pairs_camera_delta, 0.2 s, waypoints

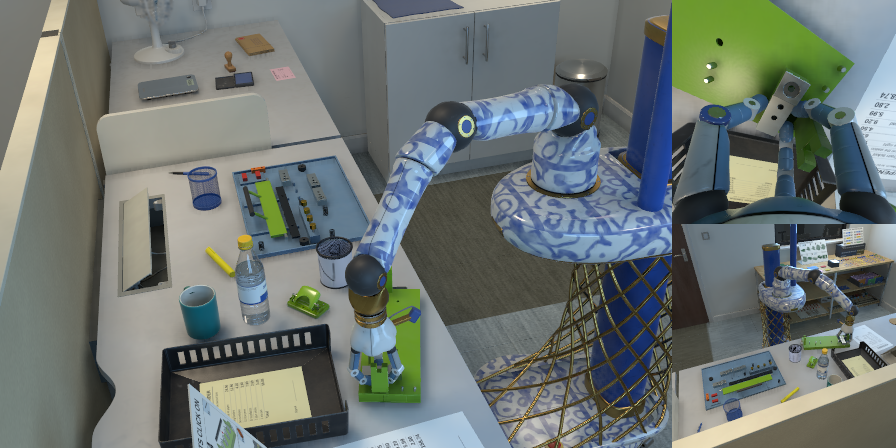R 82 294 1505, 11 81 57, -10 58 -81, 27, tips 0 -30 148, 15 9 144, -14 12 144. Base. Camera 1106, -6 -84 -54

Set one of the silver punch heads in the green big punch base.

position x=+0 y=+2 z=+1 rotation rx=-0.2 ry=+0.0 rz=+0.6 grip=+20 thumb thumb_x=+0 thumb_y=-2 thumb_z=-2 index index_x=+15 index_y=+9 index_z=+3 middle middle_x=-11 middle_y=+3 middle_z=+2 | base forward=+0 left=+0 turn_left=+0.0
